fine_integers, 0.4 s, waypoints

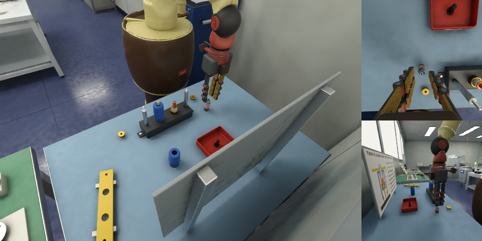R 478 -112 903, -1 0 -100, -13 -99 0, 35. Camera 785 -570 1377, -46 45 -76, 67 74 4
47762,-11196,90331,31323,-2035,-79,3480

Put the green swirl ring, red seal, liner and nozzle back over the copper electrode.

47829,-11227,84300,31319,-2032,-58,3480
